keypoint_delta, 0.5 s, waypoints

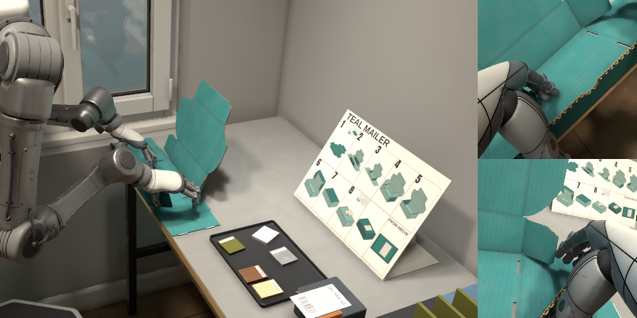R -100 995 1494, 18 91 37, 97 -22 6, 85, tips 10 0 134, 24 101 135, 6 101 135, -11 102 131. L -248 1012 1661, -5 99 -11, -97 -7 -21, 98, tips 9 5 134, 25 -108 135, 6 -110 135, -11 -107 131. Base. Camera 1775, 4 50 87, 100 -8 0

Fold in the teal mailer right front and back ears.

R504503588451495433436537488t500502500i501499501m500500500r500500500 L505515502482490493491506495t500500500i500500501m500490501r500499500 B499500500
